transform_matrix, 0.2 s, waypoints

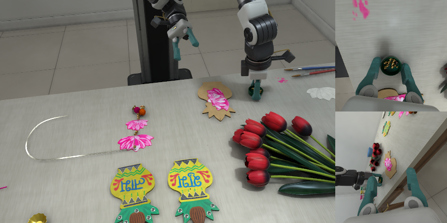R 451 43 829, 92 9 -38, -23 -65 -72, 64. L 601 230 766, 4 13 -99, 95 -31 0, 43. Camera 1174 -99 1311, -69 7 -72, 14 99 -3
right matrix: 0.318 -0.234 0.919 0.451 -0.750 -0.655 0.092 0.043 0.580 -0.719 -0.383 0.829; gripper: 0.064
left matrix: 0.304 0.952 0.042 0.601 0.943 -0.307 0.131 0.230 0.138 0.000 -0.990 0.766; gripper: 0.043

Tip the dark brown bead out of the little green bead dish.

left matrix: 0.303 0.952 0.041 0.601 0.943 -0.306 0.132 0.230 0.138 -0.001 -0.990 0.765; gripper: 0.041
